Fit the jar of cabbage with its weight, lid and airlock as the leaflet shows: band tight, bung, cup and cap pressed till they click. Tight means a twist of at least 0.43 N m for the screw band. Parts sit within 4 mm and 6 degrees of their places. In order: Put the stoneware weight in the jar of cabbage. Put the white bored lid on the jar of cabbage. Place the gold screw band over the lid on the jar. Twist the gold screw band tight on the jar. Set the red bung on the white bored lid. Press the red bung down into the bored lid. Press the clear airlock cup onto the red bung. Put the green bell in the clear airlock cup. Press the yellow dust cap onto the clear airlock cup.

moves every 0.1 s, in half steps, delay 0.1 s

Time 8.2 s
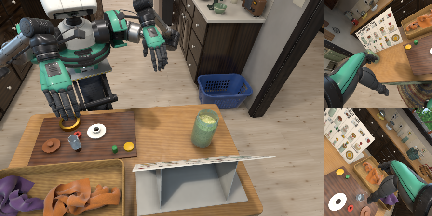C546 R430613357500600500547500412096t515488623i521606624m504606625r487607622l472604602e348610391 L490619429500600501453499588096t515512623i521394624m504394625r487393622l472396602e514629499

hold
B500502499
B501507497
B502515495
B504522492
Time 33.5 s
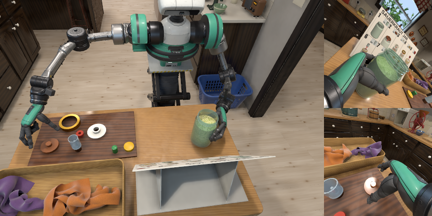C546 R383672364530590469440493421096t515488623i523603625m505601626r490540566l479539559e395626483 L553670381412521458457501590096t515511623i521396625m504401626r488401622l472406607e610686501

hold
hold
R502498499505492511500t500507501i500499500m500497500
R506496498511484521500t500513501i500493500m500491500
R507494495514480527500t500516501i501490500m500488500
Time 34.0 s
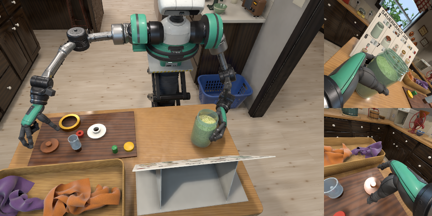C546 R383672364528592471441492419096t515489623i523602625m506606625r490540566l479539559e395626482 L553670381412521458457501590096t515511623i521396625m504401626r488401622l472406607e610686501

R505496496512480528500t500513500m500488500
R505496496512480528500t500513500i500492499m500488500
R506496498514482527500t500514500i500489500m500488500
R507496497514482527500t500514500i500489500m500488500
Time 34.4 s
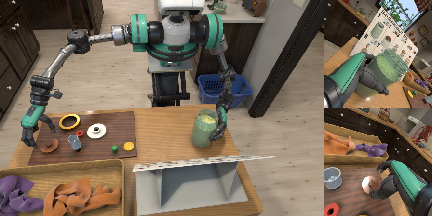C546 R383672364513598483456490411070t515507624i524591626m506591625r490540566l479539559e397628479 L553670381412521458457501590096t515511623i521396625m504401626r488401622l472406607e610686501

R507496497511482526500t500512500i500488500m500488500
R506498498507488517500t500509500i500488500m500488500
Rt500501500i500489500m500489500
Rt500501500i500494500m500495500
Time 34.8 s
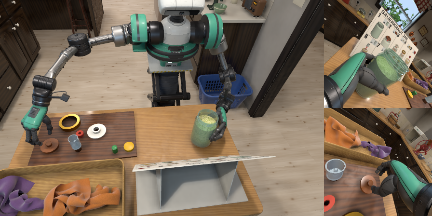C546 R384671364498600491468491406040t515522624i524576626m506576625r490540566l479539559e398629475 L553670381412521458457501590096t515511623i521396625m504401626r488401622l472406607e610686501

Rt500499500i500499500m500499500 Li500509503r499502500
Rt500505499i500498499m500499499r500501499
R499502498t500501500i500498500m500498500r500501500
R499514498t500503500m500498500
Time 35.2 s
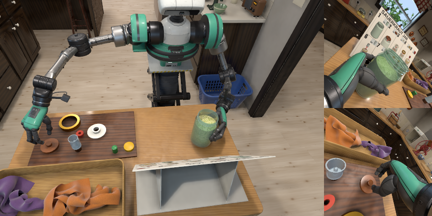C546 R384671364497600492468491406031t515524624i524570625m506570625r490540566l479539559e398629475 L553670381412521458457501590096t515511623i521397625m504401626r487401622l472406607e610686501

R499526498t501509498i499495499m500495499r500500498l500501498
R499538498t500503500i500498500m500499500r500499500l501500500
R499540498t500499500i500501500m500501500l500500501 Lr500503501
R497534499t499495501r500500501
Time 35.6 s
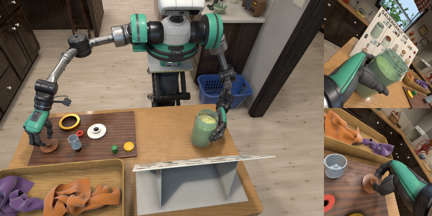C546 R384677363497600492468492406023t516529623i523566625m506567625r490540565l479539558e398630475 L553670381412521458457501590096t515511623i521397625m504401626r487401622l472406607e610686501

R498524501t500500501i500498500m500497500
R500512500t500503500i500495500
Rt500505500
Rt500505500i500495500m500496500
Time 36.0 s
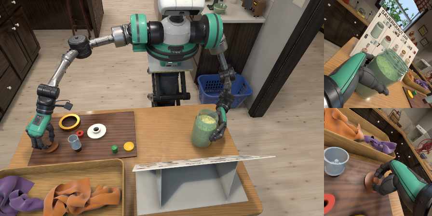C546 R384682363497600492468491406023t515528624i524565625m506565625r490540566l478539560e398631475 L553670381412521458457501590096t515511623i521397625m504401626r487401622l472406607e610686501

Rt500499500i500495500m500496500
R498500501i500499500m500496500
Rt500503499i500499499m500501500
Rt501512497i499496499m500498499r500500499l501500499
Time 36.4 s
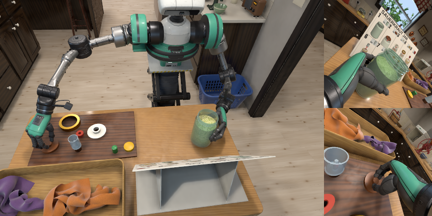C546 R384682363497600492468491406020t515527624i524562625m506562625r490540566l478539560e398631475 L553670381412521458457501590096t515511623i521397625m504401626r487401622l472406607e610686501

Rt501519495i499492497m500494497r500500497l501500497 Lt500484504r501502500
Rt502520494i498489497m500491496
Ri498489496r500500497
R500494500r500500497l501501497
R500480500500498500500
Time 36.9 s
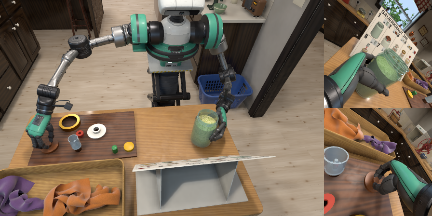C546 R384682363497600492468491406016t515531624i524562625m507562625r490540563l479539557e398631475 L553670381412521458457501590096t515513623i521397625m504401626r488401622l472406607e610686501

R503460501498496501500m499492497r500500497
R510432502498494501500r500501497l500500498
R521410504500490500500
R541404504500486500500t502519494r500501497l500500498
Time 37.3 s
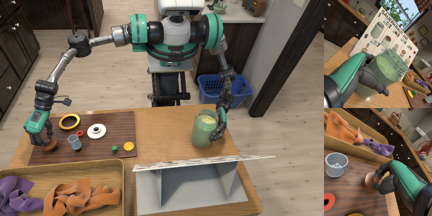C546 R385674363497600491470491405016t515531624i524561625m506561624r490540560l479540554e398630475 L553670381412521458457501590096t515512623i521397625m504401626r488401622l472406607e610686501

R559410505500486500500
R576422509500484500500
R587434511501482497500r499501499l500501499
R596450511502480499500
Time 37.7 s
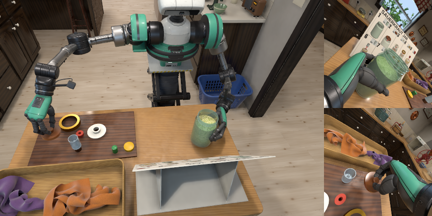C546 R396656364498600491480490402016t515531624i524561625m506561624r490541557l479540552e398627475 L553670381412521458457501590096t515512623i521397625m504401626r488401622l472406607e610685501

R602458511500480500500e503494492
R605464512500480500500r500502499l500501499e505494487
R605466512499478498500 Li499507502
R605468512501476497500
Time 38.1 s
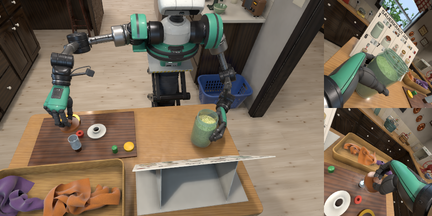C546 R417647367499600491494491401016t515531624i524561625m506561624r490542556l478541551e398626474 L553670381412521458457500590096t515512623i521397625m504401626r488401622l472406607e610685501

R605468512502476499500
R607470511500476500500
R607472511500476500500
R607472511499476498500
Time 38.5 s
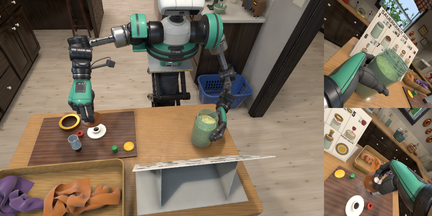C546 R439641369501600491511491401016t515531624i524561625m506561624r490543556l478542551e401627468 L553670381412521458457501590096t515512623i520396625m504401626r488401622l472406607e610685501

R608474513499476498500
R608478513500476500500
R608480513502476499500
R608482513502476499500
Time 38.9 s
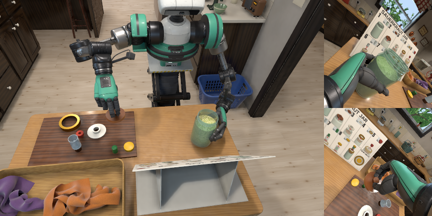C546 R462636371502600491528490404016t515531624i524561625m506561625r490543556l478542551e407628458 L553670381412521458457501590096t515512623i520396625m504401626r488401622l472406607e610685501

R608484513500476500500
R609486512500476500500
R609490512499476498500e550492455
R609490512499478498500
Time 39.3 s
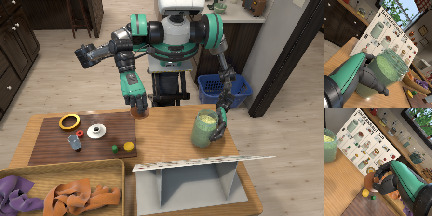C546 R485632374504600492544491411016t515531624i524561625m506561625r490543556l478542551e417628448 L553670381412521458457501590096t515512623i520396625m504401626r488401622l472406607e610685501

R608492513500478500500
R609494512500480500500
R609498512499480498500
R609498512499482498500
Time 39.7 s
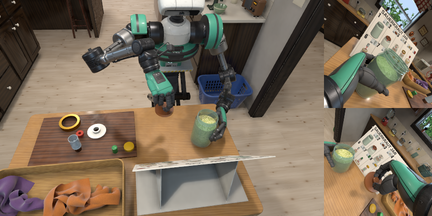C546 R508631376505600493558491419016t515531624i524561625m506561624r490543556l478542551e430627439 L553670381412521458457501590096t515512623i520396625m504401626r488401622l472406607e610686501

R608498513499484498500
R609500512499484498500
R608504513497486499500 Lt501483504i500508502m501509499r499503501
R603514512498488501500
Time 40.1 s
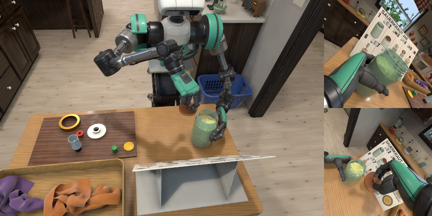C546 R531631378507600494567491427016t515531624i524561625m506561624r490543556l478542551e445625432 L553670381412521458457501590096t515512623i520396625m504401626r488401622l472406607e610686501

R592524511500490500500
R564532507 Lm500508500r500501500
R533534506499498498500
R510522502
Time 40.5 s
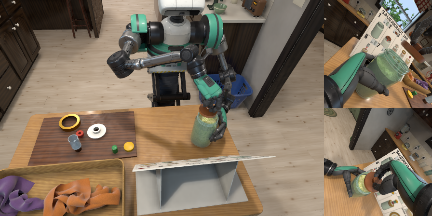C546 R550636380506600494572492432016t515531624i524561625m506561625r490543556l478542551e458625430 L553670381412521458457500590096t515512623i521396625m504402625r487402622l472406607e610686500

hold
hold
hold
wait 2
R497496503
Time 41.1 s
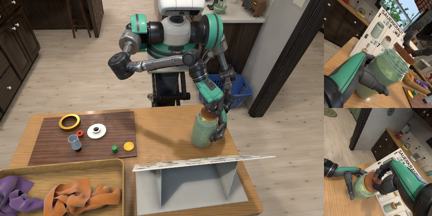C546 R552639380507600494572491432016t515531624i524561625m506561624r490543556l478542551e458626430 L553670381412521458457500590096t515512623i521396625m504402625r487402622l472406607e610686500

hold
hold
hold
R498510501
R498524501
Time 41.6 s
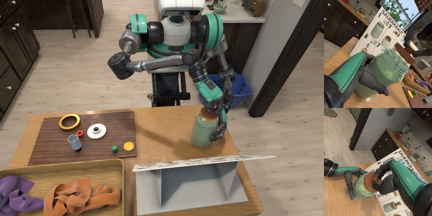C546 R551639381507600494572491432016t515531624i524561625m506561624r490543556l478542551e458626430 L553670381412521458457500590096t515512623i521396625m504402625r487402622l472406607e610686500

R497532499
R497532499
R498532501
R499532503
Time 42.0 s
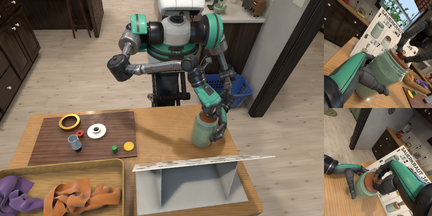C546 R551646380507600494572491432016t515531624i524561625m506561624r490543556l478542551e457629430 L553670381412521458457500590096t515512623i521396625m504402625r487402622l472406607e610686500

R499528503
R498524501t502515496i499492498m500495498
R498514501t501505499i500497499m500498499
Rt500499500i500501500m500501500e503510501
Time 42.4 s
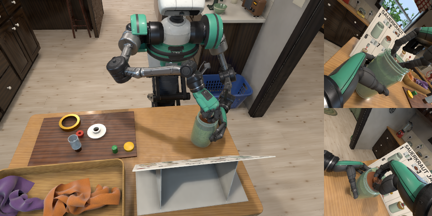C546 R551652380507600494572491432016t515531624i524562625m506562625r490543556l478542551e455632430 L553670381412521458457500590096t515512623i521396625m504402625r487402622l472406607e610686500

Rt500499500i500501500m500501500
Rt500498500i499502500m500502500
hold
Ri500501500m500502500
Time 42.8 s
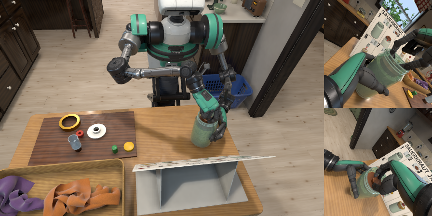C546 R551652380507600494572491432020t515528624i523564625m506563624r490543556l478542551e456634431 L553670381412521458457500590096t515512623i521396625m504402625r487402622l472406607e610686500

R500496500
R501480502m500502500
R494462502t500499500i500502500m500504501
R471450504500504500500t500493500i500509500m500509501r500498504l500499503
R442450503500508500500t500490500i500512500m500511501r500499503
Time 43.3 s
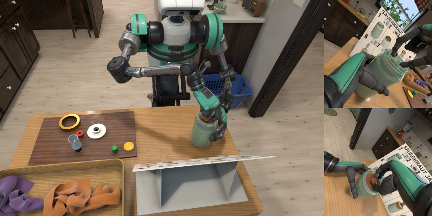C546 R551648381507600494572491432022t515528624i524564625m506565625r490543556l478542551e456632430 L553670381412521458457500590096t515512623i521396625m504402625r487402622l472406607e610686500

R416464503500514500500r500498507l501498506
R399482504503516501500r500500504l500499503
R393496504503518501500r500500504l500500503
R392502502503520501500r500500502l500500502
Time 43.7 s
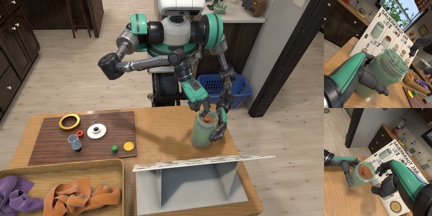C546 R535641381506600493566491426043t515518624i524576625m506576626r490541562l478540556e444629433 L553670381412521458457500590096t515512623i521396625m504402625r487402622l472406607e610686500

R393506504503522503500r500500502
R393506504505524502500 Lt500482504m499508500r501501500
R393508504504524500500r500500502l501500501
R393510504503524501500r500499501
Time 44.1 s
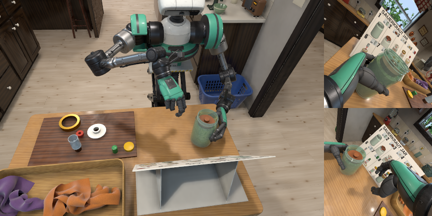C546 R513642382505600494554493416044t515518624i524576625m506576626r490542564l478540558e428630440 L553670381412521458457500590096t515512623i521396625m504402625r487402622l472406607e610686500

R393512504503526503500r500499501
R393512504503526503500r500499501l500499501
R395516504503526503500
R395516504503526501500
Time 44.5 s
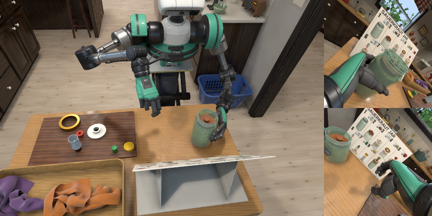C546 R491644383503600495537494407044t515518624i524576625m506576626r490541566l479540559e414630451 L553670381412521458457500590096t515512623i521396625m504402625r488402622l472406607e610685500

R395520504504526500500
R395520504503526503500
R397522503503526503500
R397524503503524501500
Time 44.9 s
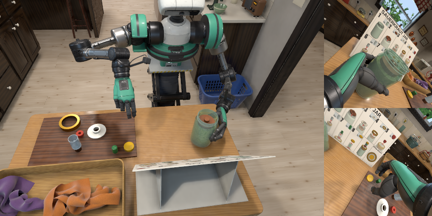C546 R469648384502600497519497402044t515517624i524576625m506576626r490540566l478539559e404629464 L553670381412521458457500590096t515512623i521396625m504402625r488402622l472406607e610686500

R398528505503524501500
R398530505503522501500
R401538503503520501500
R406548503501518502500
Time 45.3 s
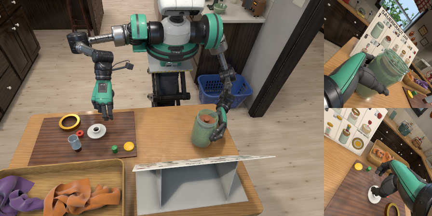C546 R447654384501600499502499400044t515517624i524576625m506576626r490540566l478539559e397626477 L553670381412521458457500590096t515511623i521396625m504402625r488402622l472406607e610686500

R421562503501516502500
R441570504501512502500
R466566502501508502500
R483550501500504500500
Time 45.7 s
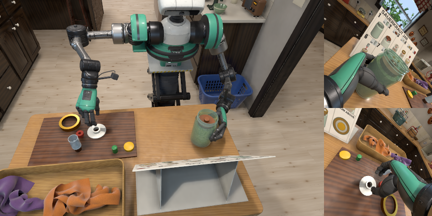C546 R431666385500600500491500400044t515517624i524576625m506576626r490540566l478539559e394623486 L553670381412521458457500590096t515511623i521396625m504402625r488402622l472406607e610686501

R496528500
hold
hold
hold
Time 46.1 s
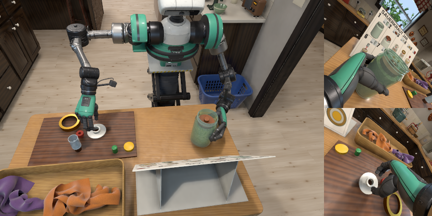C546 R429673385500600500489500401044t515517624i524576625m506576626r490540566l478539559e394623487 L553670381412521458457500590096t515512623i521396625m504402625r488402622l472406607e610686501

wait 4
R502512499
R502524499
R500536500
R499540498
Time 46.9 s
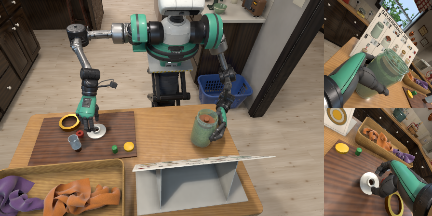C546 R429676385500600500489500401044t515517624i524576625m506576626r490540566l478539559e394623486 L553670381412521458457500590096t515512623i521396625m504402625r488402622l472406607e610686501

R500536500
R500524500t500503500i500497500m500497500
R500512500t500505500i500495500m500494500
R500506500t500505500i500495500
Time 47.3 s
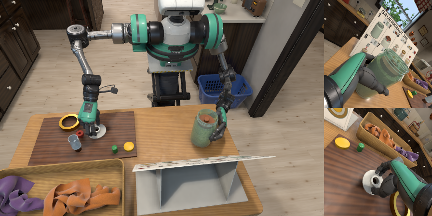C546 R429683385500600500489500401043t515518624i524576625m506575626r490540566l478539559e394624486 L553670381412521458457500590096t515512623i521397625m504402625r488402622l472406607e610686501

Rt500505500i500495500m500494500
Rt500504500i500495500m500494500
Rt500504500i500495500m500494500
Rt500499500i500495500m500500499
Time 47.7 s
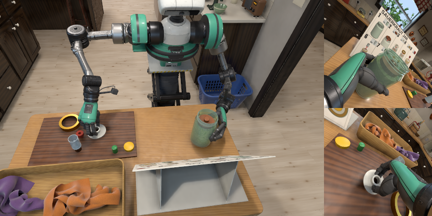C546 R429684385500600500489500401032t515523625i524569625m506569626r490540566l478539559e394624485 L553670381412521458457500590096t515512623i521397625m504402625r488402622l472406607e610686501

Rt500504499i500499500m500497499
Rt501511498i499497499m500495498r500500498l501501499
Rt502518496i499495498m500492497r500500497l501500497
Rt501514497m500493498
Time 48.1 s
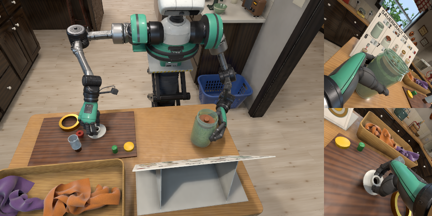C546 R429684385500600500489500401030t515522625i524567626m506568626r490540566l479539559e394624485 L553670381412521458457500590096t515512623i521397625m504402625r488402622l472406607e610686501

R500496500r500500497l501500497
R500482500502498499500t501513497i499494499m500492498r500500497l501500497 Lt501483504i500508502m501508500r499501500
R503462501
R511438500500494500500r500500497l500500498
